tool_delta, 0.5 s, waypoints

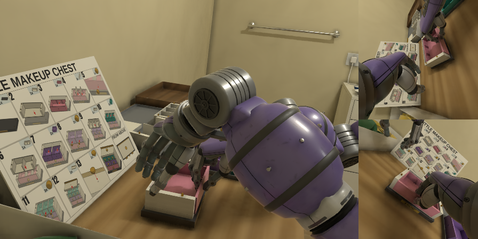R 84 374 690, -23 97 7, -96 -24 14, 0, tips 15 40 123, 23 54 125, 6 52 125, -10 43 56. L -17 298 550, -42 90 -6, 15 0 -99, 36, tips 15 -21 124, 21 -73 125, 4 -72 125, -13 -72 121. Base. Camera 426, 3 32 95, 100 -9 0

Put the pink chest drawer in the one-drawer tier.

R499503501500500500500t500504499i499498499m500498499r500499500 L500500500500500500501t500501500i500500500m500500500r500500500 B500500500
